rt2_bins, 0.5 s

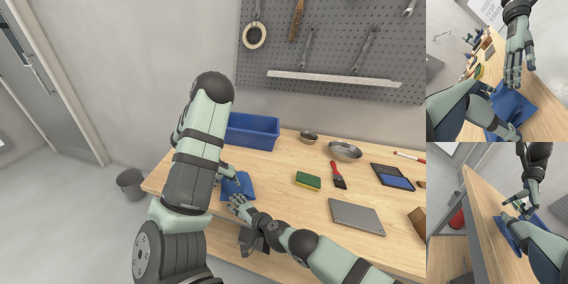R 307 307 11, -3 22 -97, 10 97 22, 25, tips 46 87 63, 23 121 81, 3 128 86, -15 122 82. L 322 430 58, 7 -2 -100, -87 48 -7, 59, tips 13 10 103, 13 -86 105, 6 -37 63, -8 -34 56. Camera 92 82 583, 35 72 -60, 90 -43 0

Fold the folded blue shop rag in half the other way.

0 130 130 108 128 128 128 176 128 128 128 128 128 128 128 128 128 128 128 128 127 127 125 128 128 128 118 128 117 129 128 138 129 128 128 128 128 128 128
